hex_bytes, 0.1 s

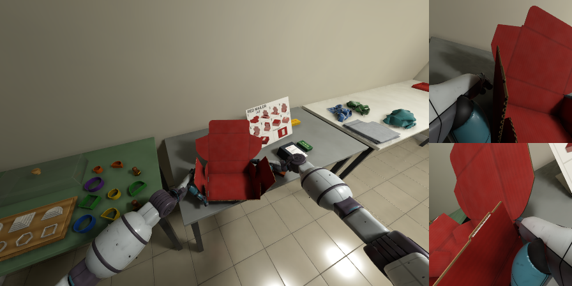R 217 692 479, -74 42 -52, -50 17 85, 119, tips 14 -9 151, 30 160 130, 6 161 132. L -48 689 416, 80 58 14, 21 -5 -98, 119, tips 21 45 129, 30 -160 130, 6 -161 132. Base. Head 0 42. Camera 1515, 0 67 74, 100 0 0

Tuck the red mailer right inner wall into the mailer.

7FC8028017F58077FD0008008008008008008008008008008047E3800800800800000800800800800800800800800800800800800800800
